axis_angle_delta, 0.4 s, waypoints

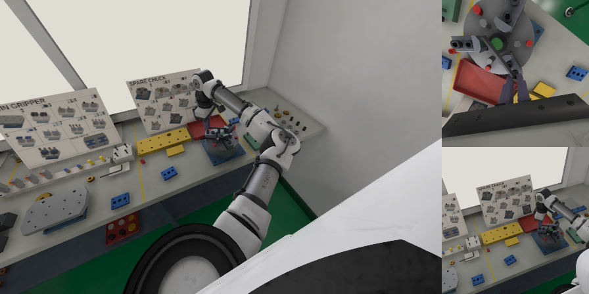R 762 -212 1000, 0 0 -100, -68 73 0, 9. Base. Head -26 49. Camera 240 -34 1471, 60 -29 -75, -44 -90 0

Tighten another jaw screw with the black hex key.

position: 0.1 -0.1 -0.2; rotation: -0.07 0.00 -1.00 6.1; gripper: 0.0
base: 0.0 0.0 0.0
